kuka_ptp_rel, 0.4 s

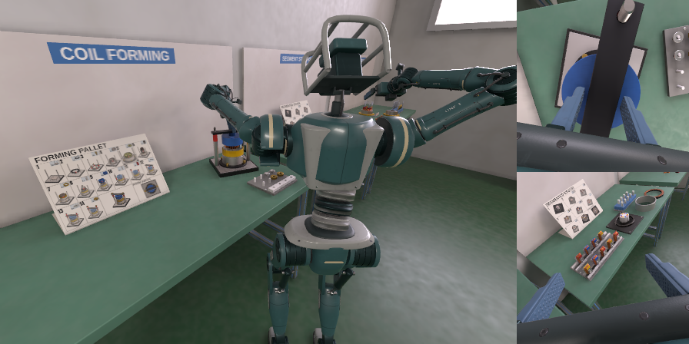R joints 33 138 -4 133 -78 34 48, 403 -320 444, 89 0 -47, 1 -100 0, 110. L joints -57 136 45 59 -49 79 -63, 573 388 233, 9 -19 -98, -91 -41 0, 50. Torso joints 364. Base. Camera -742 275 599, 90 -3 -43, -2 -100 2

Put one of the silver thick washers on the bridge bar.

R: PTP_REL {A1 0.01, A2 0.03, A3 0.06, A4 0.01, A5 0.03, A6 0.03, A7 0.02}
L: PTP_REL {A1 6.36, A2 -1.92, A3 -1.78, A4 6.76, A5 -0.87, A6 0.57, A7 7.09}
